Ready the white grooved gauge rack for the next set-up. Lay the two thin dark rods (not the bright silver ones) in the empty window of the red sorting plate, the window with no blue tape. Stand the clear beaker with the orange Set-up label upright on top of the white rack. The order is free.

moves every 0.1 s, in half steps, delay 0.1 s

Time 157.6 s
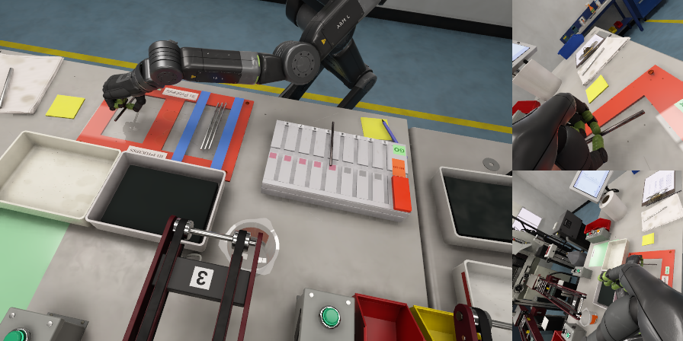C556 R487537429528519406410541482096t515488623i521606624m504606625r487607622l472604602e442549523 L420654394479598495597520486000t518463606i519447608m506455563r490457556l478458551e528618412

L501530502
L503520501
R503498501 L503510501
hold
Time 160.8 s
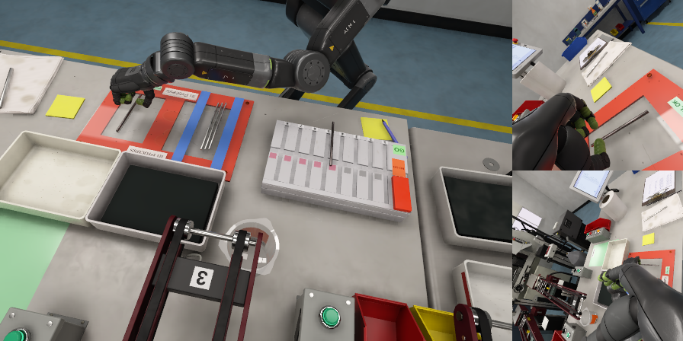C556 R488537429528519406411541481096t515488623i521606624m504606625r487607622l472604602e442549523 L430643393477597496596523486007t518469606i518437608m506456574r490460566l478461559e535622408

L591414485506502504500
L589412486506502504500
L591414485506502504500
L589414486508502503500
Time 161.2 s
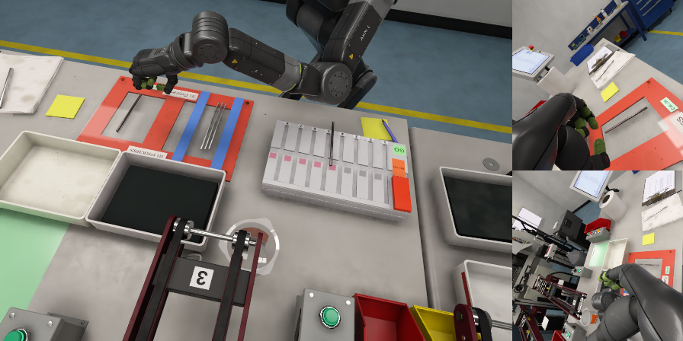C556 R488537429528519406410541481096t515488623i521606624m504606625r487607622l472604602e442549523 L447626390473596499595527486007t518469606i518437608m506456574r490460566l478461559e548623400

L591422485508502503500
L594430486
L599454484504500500500
L603476482
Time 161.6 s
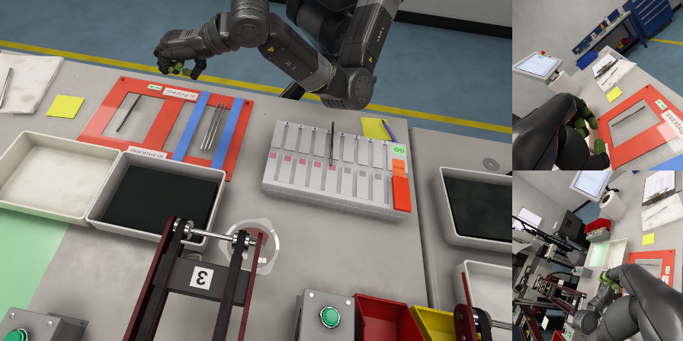C556 R488537429528519406410541481096t515488623i521606624m504606625r487607622l472604602e442550523 L465612387471596502595529487007t518469606i518437608m506456574r490460566l478461559e559621393

L609506482
L611522481501502497500e600522501
L615534481500502496500e604522507
L615538481500502494500
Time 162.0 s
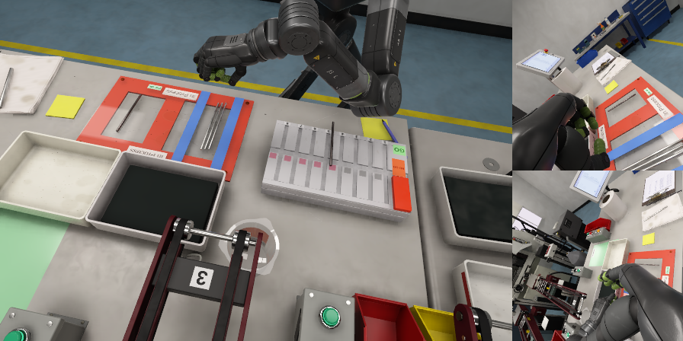C556 R488537429528519406410541481096t515488623i521606624m504606625r487607622l472604602e442550523 L489615382471596503595529487007t518469606i518437608m506456574r490460566l478461559e581625392

L615538481
L614536482500500496500
L615538481500500496500
L615538480500502494500e591512543
